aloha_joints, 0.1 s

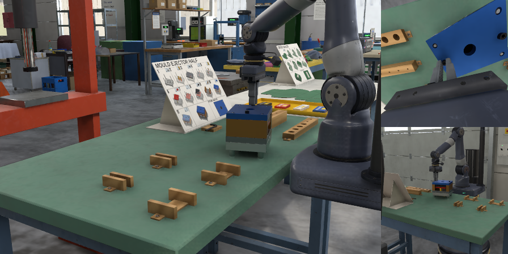R joints 17 15 106 0 59 157, 381 -99 1006, 0 1 -100, -9 100 1, 11. Torso joints 513. Base. Camera -177 1190 1252, 52 -82 -23, -85 -53 -1
[0.303, 0.256, 1.856, 0.007, 1.029, 2.747, 0.10, 0.513, 0.000, 0.000, 0.000]

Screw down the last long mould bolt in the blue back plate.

[0.303, 0.255, 1.858, 0.005, 1.027, 2.926, 0.23, 0.513, 0.000, 0.000, 0.000]
